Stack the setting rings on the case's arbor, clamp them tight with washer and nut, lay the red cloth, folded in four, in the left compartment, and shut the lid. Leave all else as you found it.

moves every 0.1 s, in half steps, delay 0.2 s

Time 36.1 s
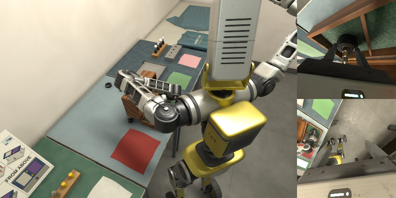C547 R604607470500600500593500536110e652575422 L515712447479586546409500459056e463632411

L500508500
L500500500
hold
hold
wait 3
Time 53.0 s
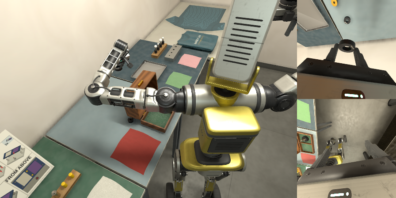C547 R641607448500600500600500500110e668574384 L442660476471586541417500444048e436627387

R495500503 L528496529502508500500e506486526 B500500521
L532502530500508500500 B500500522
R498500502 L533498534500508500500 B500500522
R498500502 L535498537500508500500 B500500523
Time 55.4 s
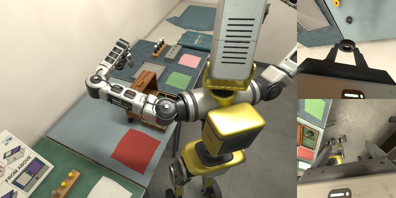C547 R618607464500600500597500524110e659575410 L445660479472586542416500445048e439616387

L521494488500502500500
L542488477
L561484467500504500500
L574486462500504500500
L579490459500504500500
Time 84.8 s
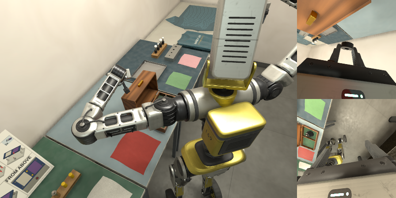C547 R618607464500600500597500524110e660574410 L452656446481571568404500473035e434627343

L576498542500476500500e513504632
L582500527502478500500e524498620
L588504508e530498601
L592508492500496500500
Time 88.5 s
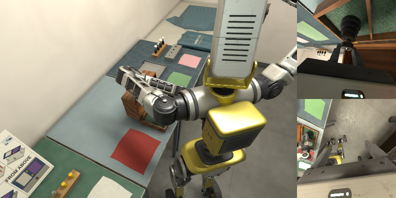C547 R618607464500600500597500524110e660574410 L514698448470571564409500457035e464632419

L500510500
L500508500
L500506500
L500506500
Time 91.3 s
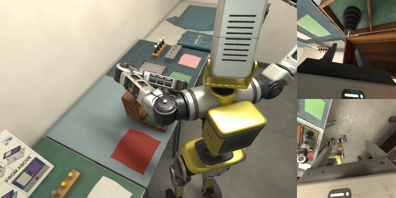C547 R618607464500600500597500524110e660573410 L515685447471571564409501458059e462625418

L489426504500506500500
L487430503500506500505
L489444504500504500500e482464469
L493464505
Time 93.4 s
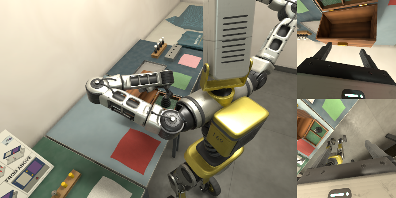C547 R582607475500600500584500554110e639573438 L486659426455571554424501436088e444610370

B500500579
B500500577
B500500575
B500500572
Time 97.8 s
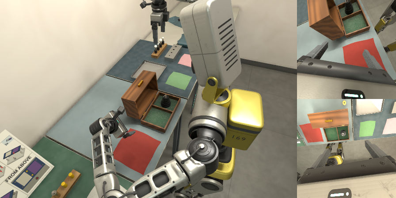C547 R508607462500600500534500594110e576574468 L462676383535571562558535427110e467638280

L496508528513490470500
L499508531513490470500
L499508533513490470500
L498508534515490471500
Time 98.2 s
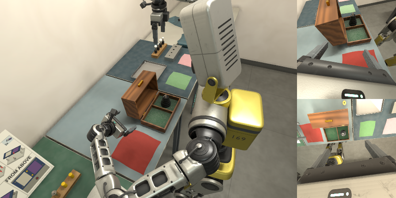C547 R508607462500600500534500594110e576574468 L461677388544556570569528434110e467645283

L496506536515490471500
L496506536513490470500
L497506538513490468500
L497508540515490469500
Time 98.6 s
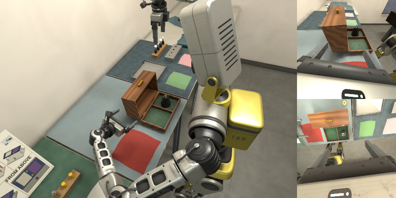C547 R508607462500600500534500594110e576574468 L460679396550535580581516443110e468653288

L495506540515490471500
L495506540513490470500
L495506540513492472500
L497506532511494478500
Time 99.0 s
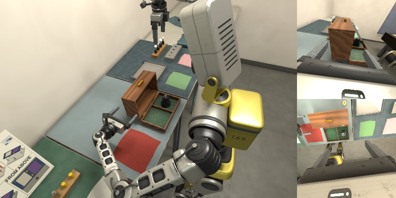C547 R508607462500600500534500594110e576574468 L459681405549514586587502450110e470662296

L497504520507494485500
L498504508
L500500502500498498500
hold
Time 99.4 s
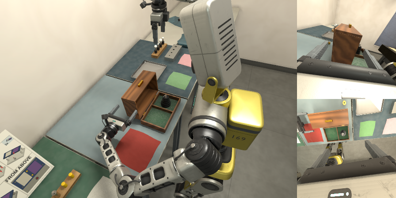C547 R508607462500600500534500594110e576574468 L459682411546501589588492454110e472669302

L500500500
hold
R502500502
R503500507500504502500
R504500511497508503500
R506502518495512503500e514502503
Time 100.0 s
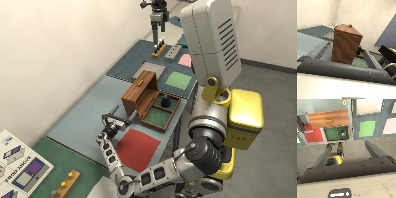C547 R508607462500600500534500594110e576574468 L459682411546500589589491454110e472669302

R511504525495514505500e520504503
R513504532492518506500e523508505
R516506537490522506500e525512508
R517510541490526508500e529514509
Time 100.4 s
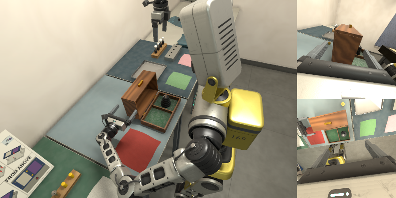C547 R510607466497600497542504591110e579575469 L459682411546500589589491454110e472669303

R519512543488528508500e533518510
R522516548486530509500e534522512
R523522551484532509500e536528512
R527526553482534508500e538532513
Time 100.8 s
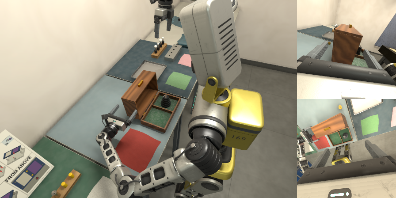C547 R514609475490599490558514580110e586578471 L459682411546500589589491454110e472669303

R527532553481534510500e538534513
R525538551479534510500e536538512
R523546551475536509500e534544514
R522554548474536506500e529546515
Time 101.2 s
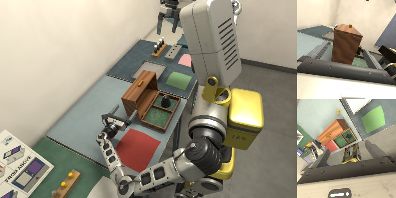C547 R519615487479596480575529560110e594585474 L459682411546500589589491454110e472669303

R519560543472534506500e527550516
R514566538470532505500
R507572532470532503500
R500578525471530502500e511554517
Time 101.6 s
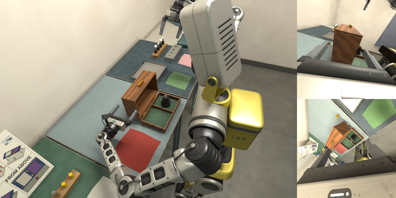C547 R524627497466589468585543530110e601596477 L459682411546500589589491454110e472669302

R494582517469528499500e504556517
R487584511470524497500e496554518
R483584504470522495500e492554517
R477582495471520493500e486552517
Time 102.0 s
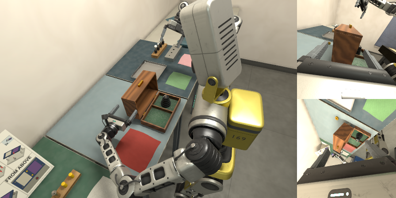C547 R525641502457580459587548503110e604608481 L459682411546500589589491454110e472669303

R472580487473518492500e482550516
R467578484476516490500e476544517
R464574479478512491500e472538516
R465568475480510489500e468532515
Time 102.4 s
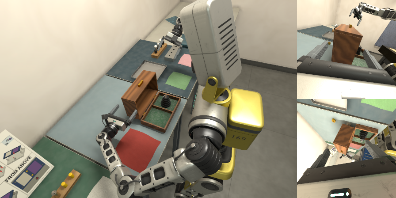C547 R519662502452570447588541475110e601620485 L459682411546500589589491454110e472669303

R465564473483510486500
R465558473485508486500
R467554474487506487500e465524510
R471548475491504486500e467518509
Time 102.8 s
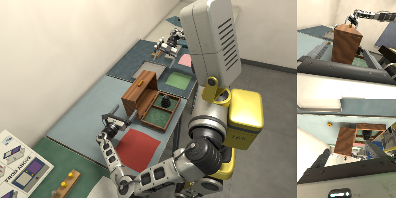C547 R511678497453565441588528461110e594628488 L459682411546500589589491454110e472669302

R472542477493504486500e465506508 Le500498502
R474538478495504487500e467502509
R475534482497504487500e465500508
R481530485499504487500e472498506
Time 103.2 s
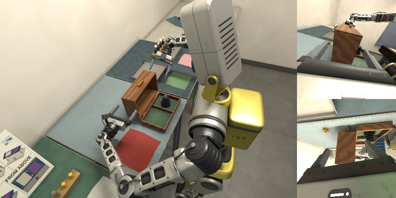C547 R504688491458565437589515456110e586632490 L459682411546500589589491454110e472669303

R486526489501504488500e474498504
R488522489500502490500e474498504
R489518493500502492500e481496502
R491514494502502492500e483496502
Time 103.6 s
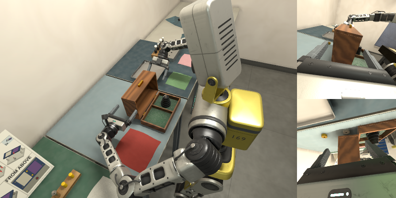C547 R500695488462568437588506454110e579631491 L459682411546500589589491454110e472669302

R495510497
R497506497501500496500
R498506500
hold
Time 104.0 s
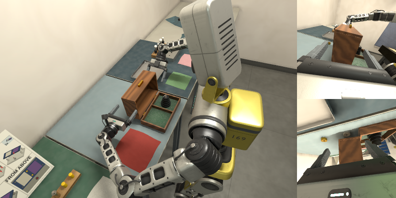C547 R498698486465570438588502453110e576631491 L459682411546500589589491454110e472669302

hold
hold
L504500509
L508500518500502500500
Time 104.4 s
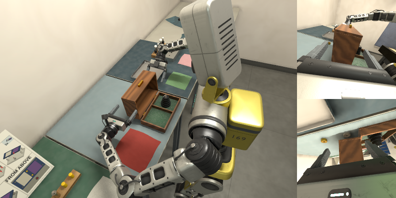C547 R497699486466571438588500453110e575631491 L459682411546500589589491454110e472669302

L513500525
L516500530
L517500533
L517500533
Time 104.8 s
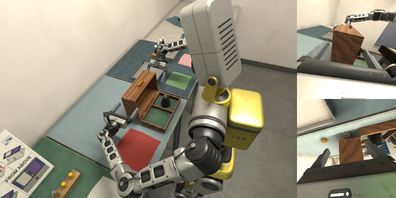C547 R497699486466571438588500453110e575631491 L461682415547500589588491454110e472669305

L513500525
L507500516
L503500507
hold
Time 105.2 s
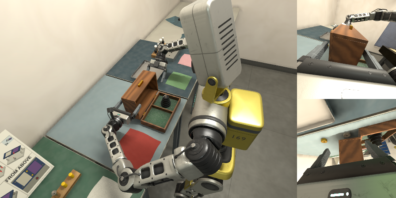C547 R497699486466571438588500453110e575631491 L464682422547500588588491454110e472670310

hold
L500500500500500500497
hold
L500500500500500500497
hold
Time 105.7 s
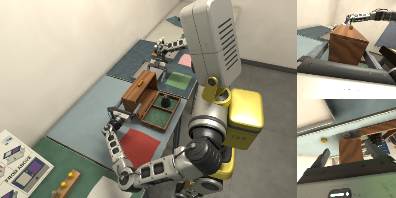C547 R497699486466571438588500453110e575631491 L464682422546500589588491454107e472670311

L500500500500500500497
hold
L500500500500500500497
hold
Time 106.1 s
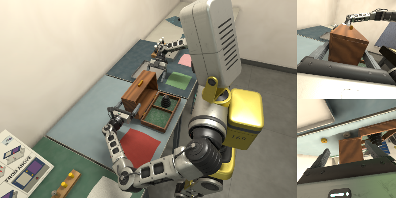C547 R497699486466571438588500453110e575631491 L464682422547500589588491454101e472670311

L500500500500500500497
hold
L500500500500500500497
hold
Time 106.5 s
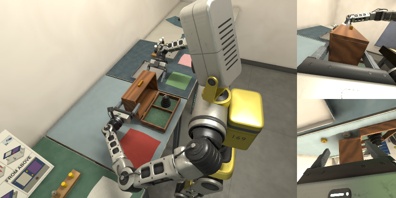C547 R497699486466571438588500453110e575631491 L464682422546500589588491454095e472670311

L500500500500500500497
hold
L502500500500500500497
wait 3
L507498497503500507500
L514494493508500512500
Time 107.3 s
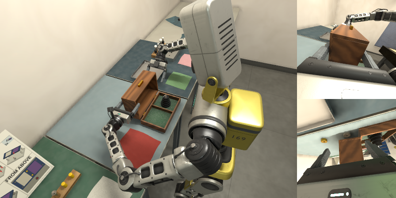C547 R497699486466571438588500453110e575631491 L464682422546500589588491454092e472670311

L518494492509500516500
L519494490508500518500
L521494490510500519500
L523494489510500521500
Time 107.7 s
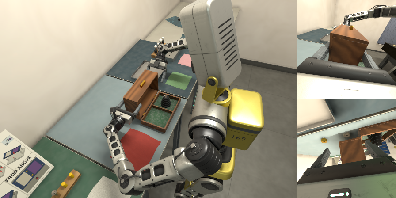C547 R497699486466571438588500453110e575631491 L467680421546500589589502454092e473671308

L525494487511500523500
L528496486513502524500
L528498486513502524500
L530500486513502525500
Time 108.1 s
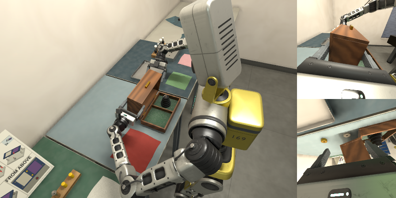C547 R497699486466571438588500453110e575631491 L472679418546500589587521455091e474672304

L530502484513500525500
L530504484513500525500
L530506484513502525500
L530508484513502525500
